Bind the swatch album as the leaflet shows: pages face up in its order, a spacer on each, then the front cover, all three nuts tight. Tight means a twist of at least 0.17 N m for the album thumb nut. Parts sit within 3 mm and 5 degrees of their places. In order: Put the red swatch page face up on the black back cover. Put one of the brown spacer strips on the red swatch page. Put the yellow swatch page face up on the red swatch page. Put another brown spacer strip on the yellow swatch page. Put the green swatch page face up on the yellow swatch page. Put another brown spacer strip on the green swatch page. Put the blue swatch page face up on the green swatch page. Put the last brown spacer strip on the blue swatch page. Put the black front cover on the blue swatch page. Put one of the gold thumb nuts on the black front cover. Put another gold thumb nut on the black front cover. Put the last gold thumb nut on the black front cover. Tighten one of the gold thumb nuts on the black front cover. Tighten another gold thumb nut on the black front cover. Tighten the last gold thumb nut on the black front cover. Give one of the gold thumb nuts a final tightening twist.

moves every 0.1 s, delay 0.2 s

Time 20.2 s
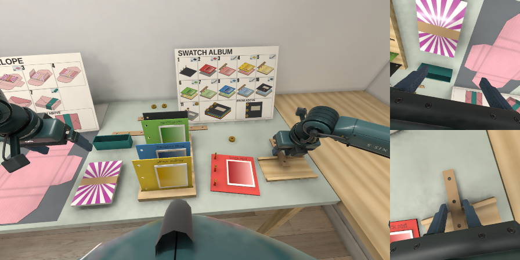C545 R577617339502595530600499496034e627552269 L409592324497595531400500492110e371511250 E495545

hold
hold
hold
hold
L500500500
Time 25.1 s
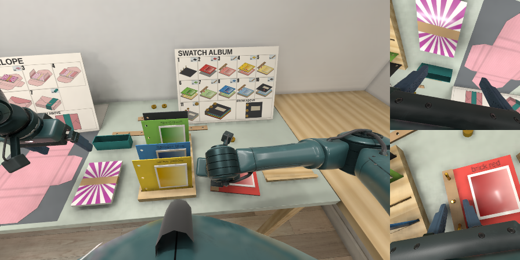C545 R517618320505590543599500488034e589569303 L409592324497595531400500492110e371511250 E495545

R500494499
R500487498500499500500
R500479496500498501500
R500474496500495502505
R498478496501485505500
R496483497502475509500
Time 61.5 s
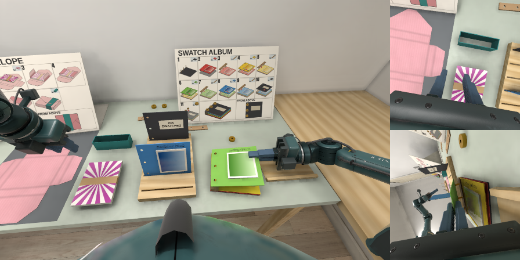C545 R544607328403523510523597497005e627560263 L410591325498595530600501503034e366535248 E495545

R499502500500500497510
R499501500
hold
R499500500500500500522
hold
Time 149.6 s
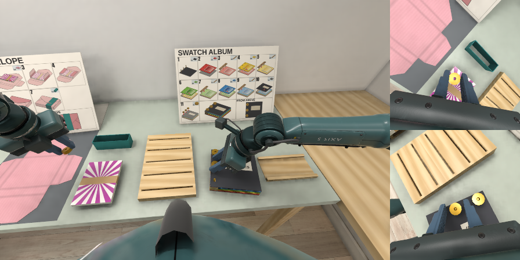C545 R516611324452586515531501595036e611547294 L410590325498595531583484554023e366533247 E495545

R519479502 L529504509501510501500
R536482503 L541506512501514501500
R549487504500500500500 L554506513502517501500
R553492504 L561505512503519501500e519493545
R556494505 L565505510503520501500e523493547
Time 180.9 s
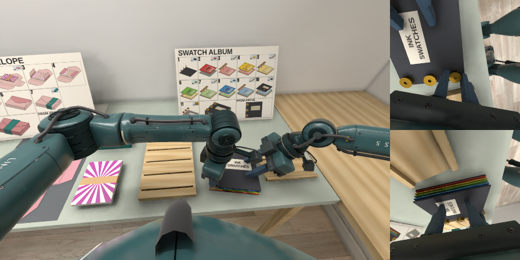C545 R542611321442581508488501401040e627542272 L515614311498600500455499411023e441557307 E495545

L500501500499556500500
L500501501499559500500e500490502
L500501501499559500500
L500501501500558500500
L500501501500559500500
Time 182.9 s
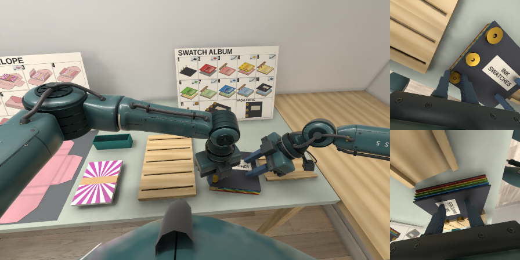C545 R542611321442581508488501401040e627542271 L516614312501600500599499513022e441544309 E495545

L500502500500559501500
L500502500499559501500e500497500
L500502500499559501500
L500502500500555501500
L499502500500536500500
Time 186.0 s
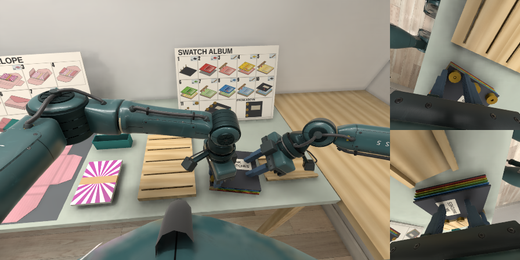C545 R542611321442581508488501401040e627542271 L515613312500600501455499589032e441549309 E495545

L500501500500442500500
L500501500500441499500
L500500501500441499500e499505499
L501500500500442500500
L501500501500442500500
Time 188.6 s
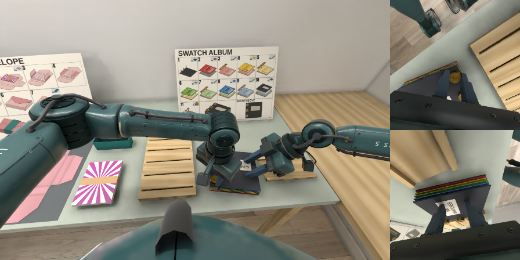C545 R542612321442581508488501401040e627543272 L514614312500600502435499576022e441550309 E495545

L501501500500561501500
L501501500500561500500e502493501
L501501500499562500500
L501501500499562500500
L501501500500561500500
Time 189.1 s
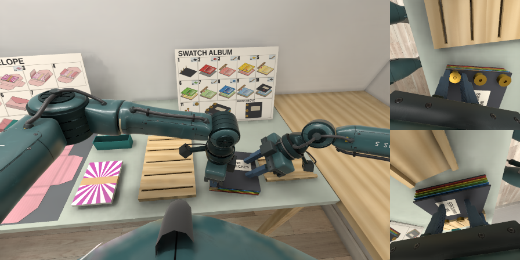C545 R542612321442581508488501401040e627543272 L515614313501600501537499593022e441547309 E495545

L501501500500561500500e503493501
L501501500500562501500
L501501500500562501500
L500501500499562500500
L500501500499549500500
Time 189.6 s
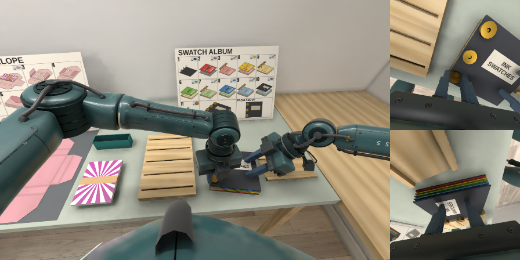C545 R542611321442581508488501401040e627542271 L516613312500600500600500510022e442543309 E495545

L500501500499525500500
L500501500500508500500
hold
hold
L500501500500501500514
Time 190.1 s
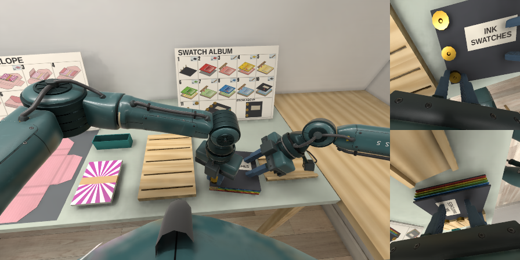C545 R542611321442581508488501401040e627542271 L516614312500600499585500447022e442543309 E495545

hold
hold
hold
hold
hold
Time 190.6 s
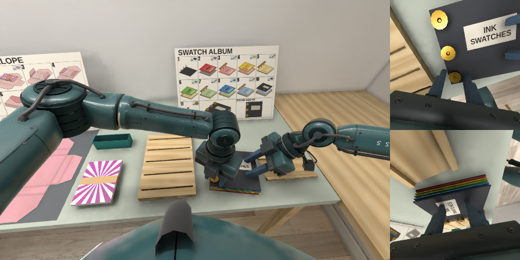C545 R542611321442581508488501401040e627542271 L516614312500600500584500446036e442543309 E495545

hold
hold
L501500501
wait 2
L500501501
hold
L500500501
L500493501500499500500
L500486501500496500500
L501486504500483500500e499491500
L501490506500468500500e501492501
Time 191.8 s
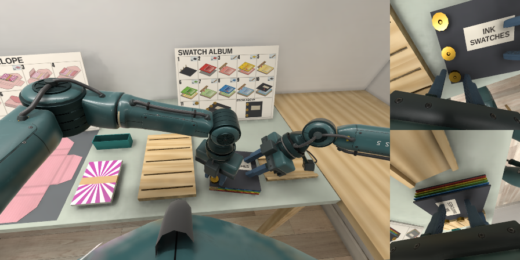C545 R542611321442581508488501401040e627542271 L516611312500600500585500448036e441542309 E495545

Re499501502 L501495508500456500500e502496500
L501499508499450500500e500500500
L501499509500447500500
L501501508500447500500
L501500509500447500500
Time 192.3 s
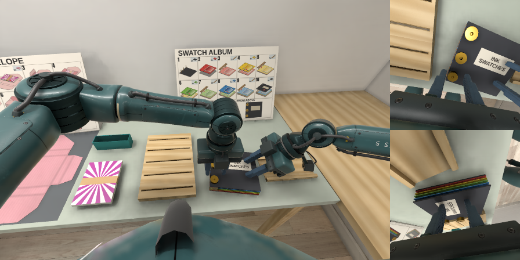C545 R542612321442581508488501401040e627542272 L516608316501600500599499512036e442540309 E495545

L501500509500447500500
L501500509500447500500e502501500
L502500510501447500500e503499500
L502500510501447500500e503499500
L501500509500447500500e503502500
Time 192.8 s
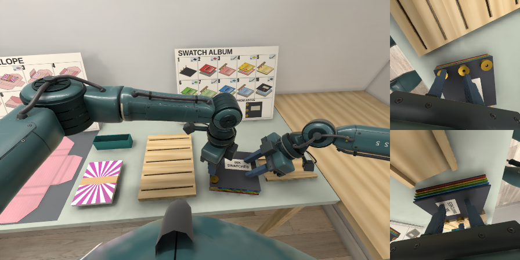C545 R542611321442581508488501401040e627542272 L516608320501600500547499588036e443542309 E495545

L501500509500446500500e503500500
L501500509500446500500
L501500508500447500500
L501500508500448499500
L501500509501448499500
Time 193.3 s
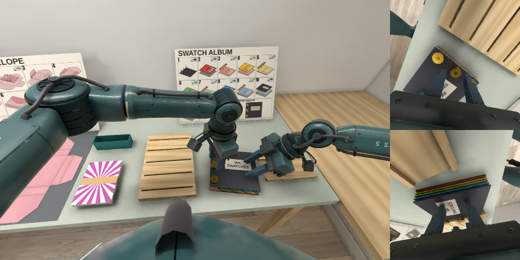C545 R542612321442581508488501401040e627542272 L516608325499600501455499589036e444542309 E495545

L501501509501447500500e503500500
L501501509500447500500e503497500
L502500509500447500500
L501500510500446500500
L501500509500446500500
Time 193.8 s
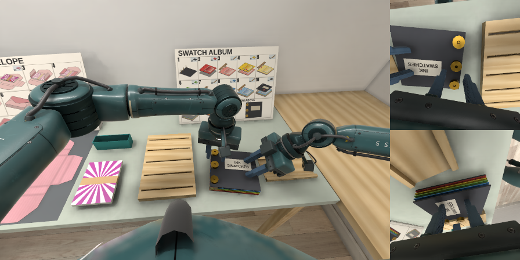C545 R542611321442581508488501401040e627542272 L516608329499600501400499506036e446542309 E495545

L501500509500447500500
L501500509501447500500e504498500
L500500509501447500500
L500499509501448499500
L501500508500454499500
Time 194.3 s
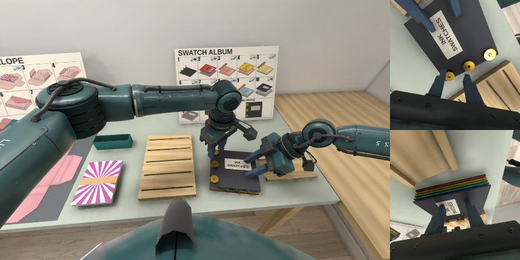C545 R542611321442581508488501401040e627542272 L517608333498600500438499422036e448543309 E495545

L501500508500462500500
L501500505500473500500
L501500503500483500500e502497500
L501500501500492500500
hold
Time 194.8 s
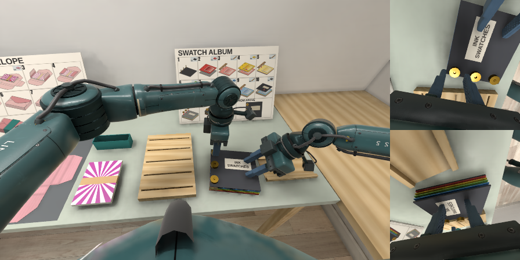C545 R542611321442581508488501401040e627542272 L518607336499600500492499400036e449544309 E495545

hold
L499501501
hold
L499504501
L499508501500500500497
L498512501500500500507
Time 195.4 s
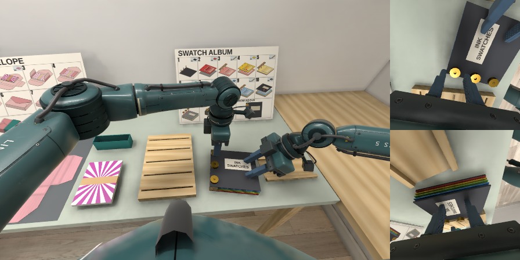C545 R542612321442581508488501401040e627542272 L518608336499600500496500400036e449544309 E495545

L499513501
L500512500
L500508500
hold
hold
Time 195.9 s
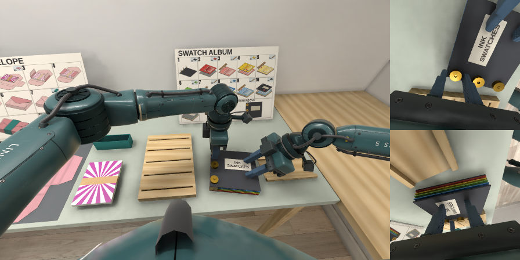C545 R542612321442581508488501401040e627542272 L518613336499600500496500400033e449547309 E495545

L500501501500500500467
hold
hold
hold
hold
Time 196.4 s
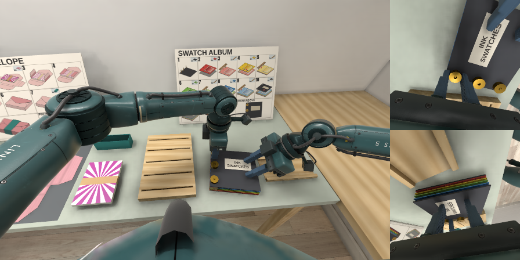C545 R542612321442581508488501401040e627542272 L517614336499600500496500400024e449547309 E495545

hold
L500501501500524500500
L500501500500547500500
L500501500500559500500e501497501
L500501500500559501500
L500501500500560501500
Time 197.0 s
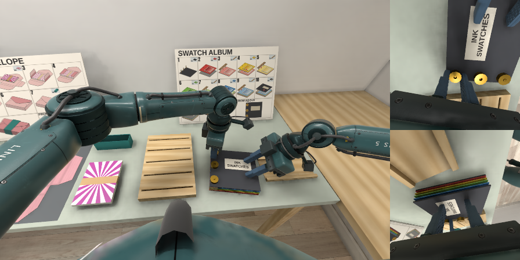C545 R542612321442581508488501401040e627542272 L517614336499600500464500407023e449548309 E495545

L500501499499560501500e501498500
L499501499499559501500
L499501499499560501500
L499502499499560501500e500499500
L499502499499559501500
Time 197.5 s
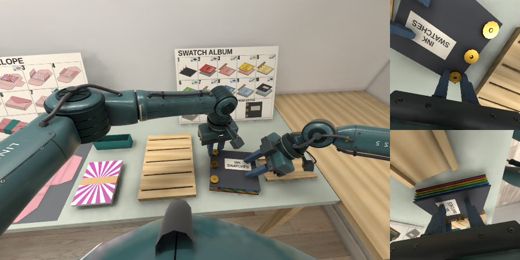C545 R542612321442581508489501401040e627542272 L517614337499600502401499486023e449546309 E495545

L499502499499560501500
L498502499499560501500e500498500
L499502500500559501500
L499502500500559501500
L498502501500559501500
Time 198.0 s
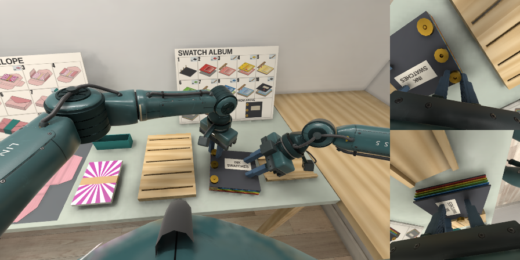C545 R542611321442581508489501401040e627542272 L517614337501600501440499580023e449546309 E495545

L498502501500560501500e500499500
L498502501500560501500
L498502501500560501500e500497500
L498502501500560501500
L499502502500560501500
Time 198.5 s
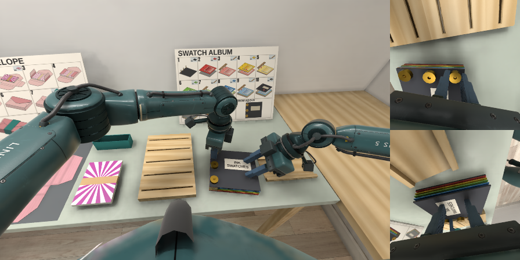C545 R542612321442581508489501401040e627542272 L518614337501600500541499591022e449546309 E495545

L499502502500559501500e501498500
R501506499499500499500 L499502502500559500500
L499502502500560500500
L499502501501559500500e498500500
L499502501500559500500
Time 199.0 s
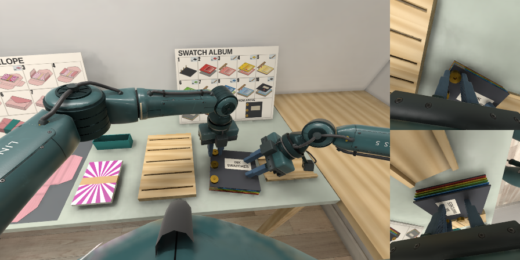C545 R542611321442581508488501401040e627542272 L518614337501600499600499508022e449545309 E495545

L500502501500556501500
L500502501500536501500
L500502501500514500500
hold
hold
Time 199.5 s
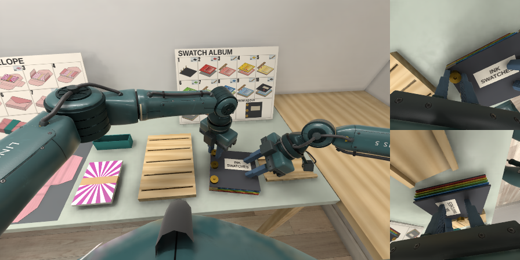C545 R542612321442581508488501401040e627542272 L518614336499600499564500423022e449545309 E495545

L500502501500500500515
L500502501500500500510
hold
L501501499
L501501499500495500500e500497500
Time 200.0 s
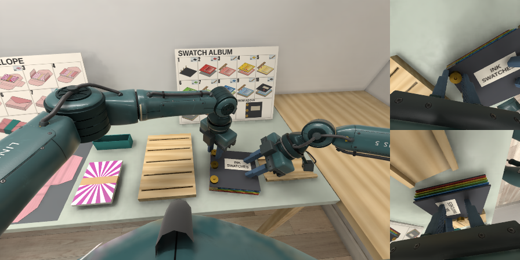C545 R542612321442581508488501401040e627542272 L518614336499600499563500422032e449545309 E495545

L501501499500476500500e500498500
L501501500500455500500
L501501501500444500500e501500500
L501501501500440500500
L500501501501441500500
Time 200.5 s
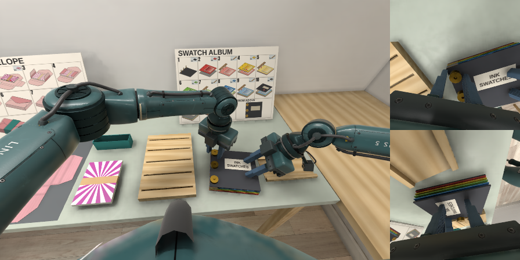C545 R542612321442581508488501401040e627542272 L518614336500600499584500446032e449545309 E495545

L500501502501441500500e500500500
L500501501501441500500
L500501501500441500500
L500501500500441499500e501500501
L500500500500440500500
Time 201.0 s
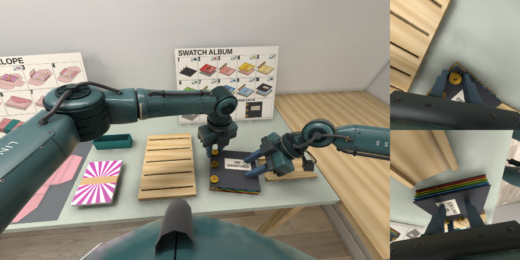C545 R542611321442581508488501401040e627542272 L518614337500600501583499556032e449545309 E495545

L500500500500441500500
L501501500500441500500
L500501501500442500500e501499500
L500500501500442500500
L500500501500441500500
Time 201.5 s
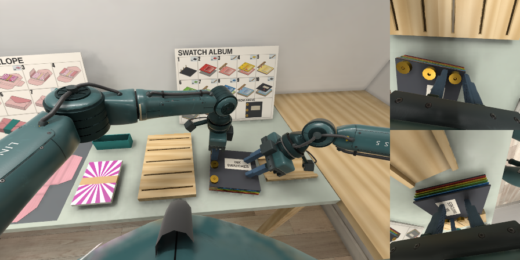C545 R542611321442581508488501401040e627542272 L517614337500600501501499600032e449546309 E495545

L500501500500442500500
L500500500501441500500e499500500
L500500500501441500500
L501500501500441500500e501497500
L500500501500440499500
